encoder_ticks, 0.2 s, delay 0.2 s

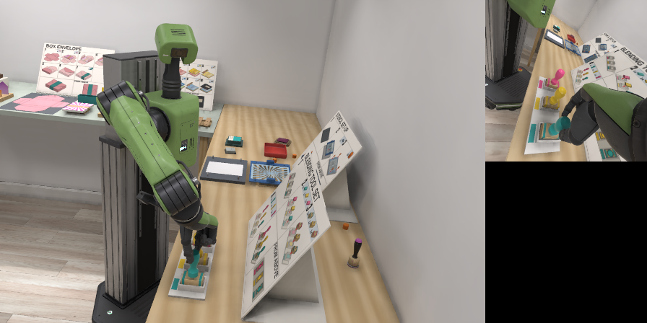R joints -43 138 69 79 58, 494 -388 101, 1 -4 -100, -9 99 -4, 12, tips 10 27 124, 20 63 125, 7 44 72, -10 41 64. Torso joints 513. Base. Camera 990 -1017 675, -49 78 -39, 82 56 10
1561,3620,2832,2951,2711,12,10,27,124,20,63,125,7,44,72,-10,41,64,513,0,0,2048

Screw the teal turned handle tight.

1561,3620,2832,2950,2711,17,17,23,124,14,69,125,7,44,71,-10,41,64,513,0,0,2048
